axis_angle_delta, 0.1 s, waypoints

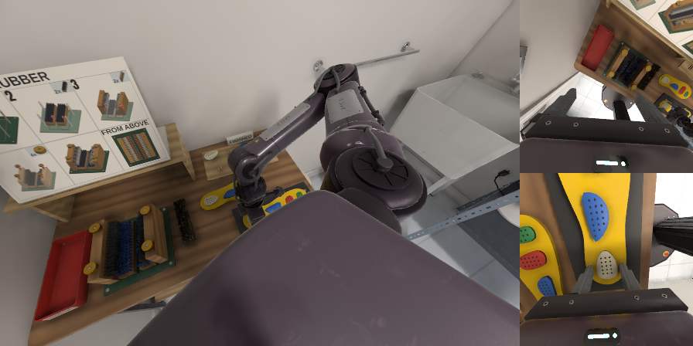R 275 -218 837, 0 0 -100, -89 45 0, 48. L 523 233 1221, 0 0 -100, 0 -100 0, 110. Base. Head -49 54. Camera 103 -55 1447, 38 -44 -82, -75 -66 0

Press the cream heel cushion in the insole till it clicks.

right position: 0.0 0.1 -0.2; rotation: -0.79 0.60 0.11 0.6
left position: 0.0 0.0 0.0; rotation: -0.42 -0.90 0.09 0.1
base: 0.0 0.0 0.0
head: 0.3 -0.1
